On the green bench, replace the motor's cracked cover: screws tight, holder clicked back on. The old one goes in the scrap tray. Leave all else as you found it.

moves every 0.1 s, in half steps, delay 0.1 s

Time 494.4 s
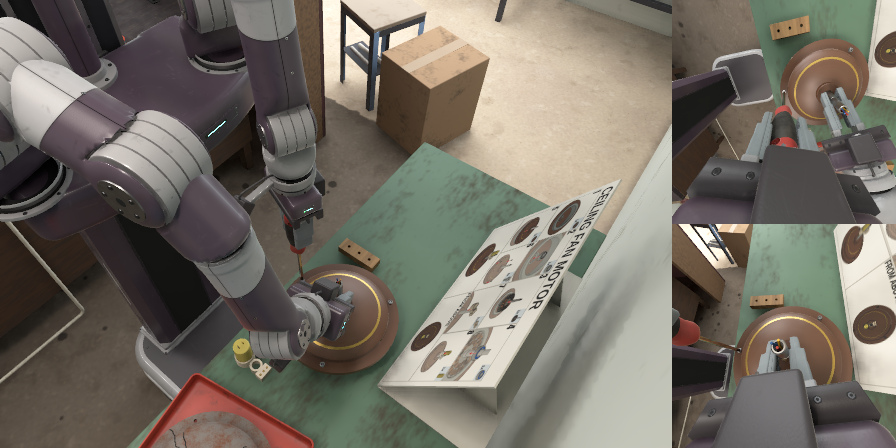C553 R501692358534571562587501451019e455589334 L483670373500600499550500413033e472548397

L499504503500552500500
L498504501502540499500
L498504501502516499500
L498504501
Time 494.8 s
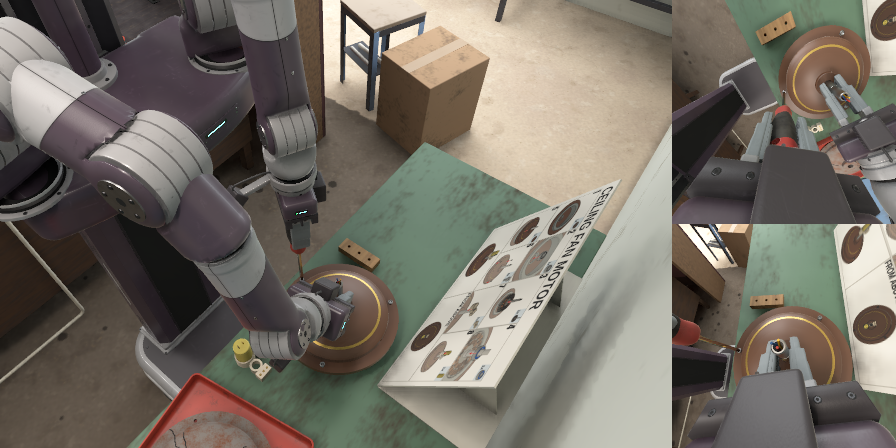C553 R501692358534571562587501451019e455589334 L483670373500600500528500404033e472548397

hold
L499504503500506500500
L498504501500530500500
L496504505499550498500
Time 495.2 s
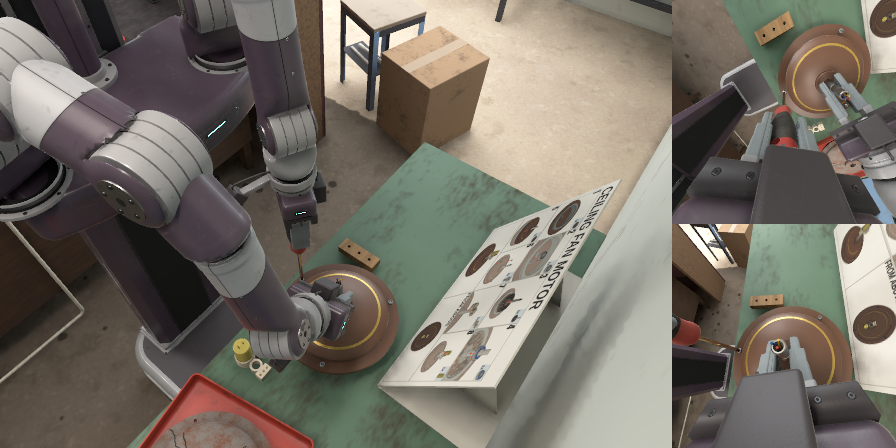C553 R501692358534571562587501451019e455589334 L483670373500600500519500402033e472548397

L496504505499540498500
hold
hold
hold
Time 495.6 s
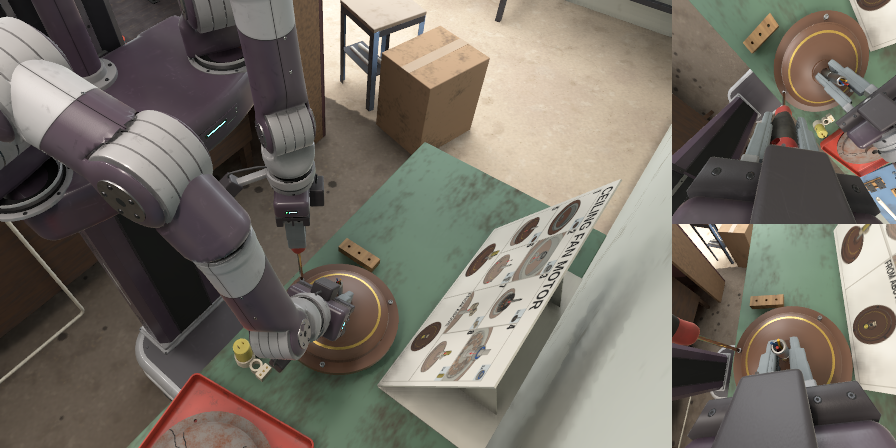C553 R501692358534571562587501451019e455589334 L483670373500600499503499400033e472548397

L499504498503530501500
L499504498503552501500
L499504503500542500500
hold
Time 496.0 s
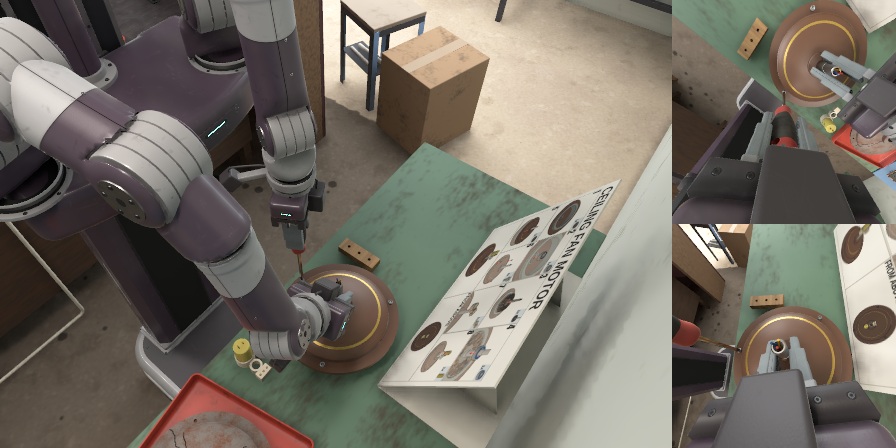C553 R501692358534571562587501451019e455589334 L483670373500600500480500402033e472548397

hold
hold
L499504503500536500500
L499504503500562500500
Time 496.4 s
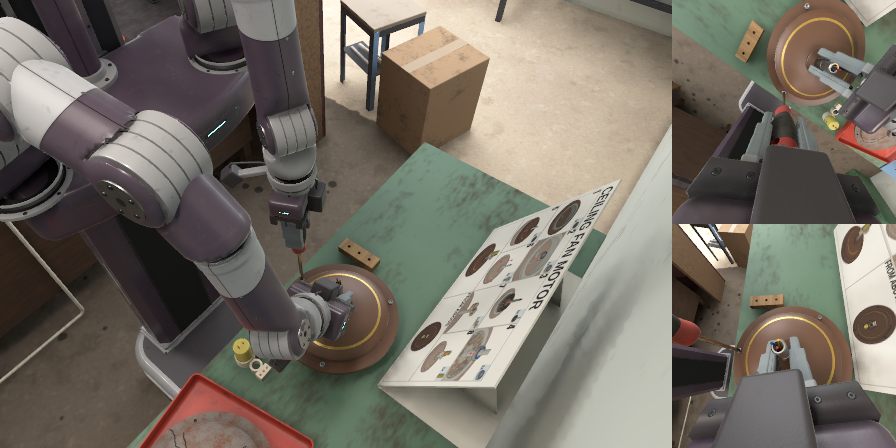C553 R501692358534571562587501451019e455589334 L483670373500600499470499405033e472548397

L497504499502548499500
L497504499502522499500
hold
hold
